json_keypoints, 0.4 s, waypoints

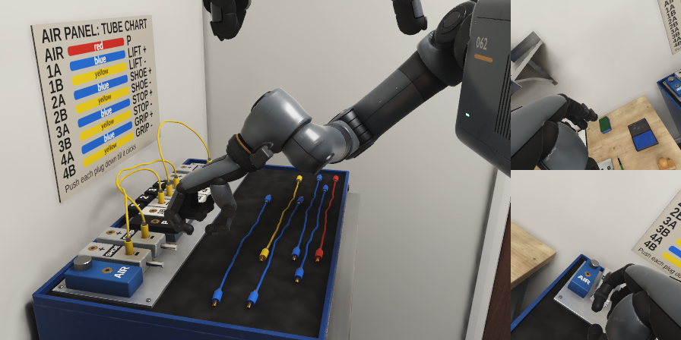R 556 -2 99, 8 12 -99, 98 -19 6, 7, tips 18 30 107, 25 62 109, 6 44 75, -13 40 67. L 421 332 441, 0 0 -100, -100 0 0, 96, tips 17 13 122, 29 -106 123, 6 -107 125, -18 -107 121. Base. Camera 460 652 453, 1 -94 -35, -100 -1 0
{"right": {"points": [545.7, -16.6, 217.5, 542.7, 0.1, 98.0, 568.7, -5.0, 99.6], "thumb": [17.5, 30.2, 107.0], "index": [25.4, 62.4, 108.7], "middle": [5.6, 44.0, 74.8], "ring": [-13.1, 40.3, 66.5]}, "left": {"points": [421.3, 332.1, 560.9, 363.5, 331.8, 440.8, 479.5, 331.9, 441.0], "thumb": [16.9, 12.6, 122.0], "index": [29.1, -106.0, 123.5], "middle": [5.6, -106.9, 124.6], "ring": [-18.0, -107.0, 121.0]}, "base": [0.0, 0.0, 0.000]}

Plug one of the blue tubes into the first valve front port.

{"right": {"points": [508.7, -38.4, 172.8, 506.8, 8.3, 61.5, 531.1, -2.2, 59.8], "thumb": [17.7, 29.9, 107.2], "index": [25.4, 62.7, 109.0], "middle": [5.6, 44.1, 74.0], "ring": [-13.3, 39.9, 66.2]}, "left": {"points": [420.9, 331.7, 561.2, 363.2, 331.5, 441.1, 479.2, 331.5, 441.4]}}
